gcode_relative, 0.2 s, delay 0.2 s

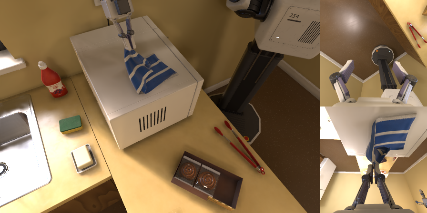R 580 -627 439, 30 36 -88, -77 64 -1, 3. L 564 247 400, 0 0 -100, 0 -100 0, 96. Camera 1034 -418 844, -54 -12 -84, -27 96 4

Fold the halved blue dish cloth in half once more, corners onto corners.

T1 G91 G1 X-0.5 Y0.1 Z0.4 A0.0 B0.0 C0.0 S2.8
T2 G91 G1 X-0.4 Y0.1 Z0.2
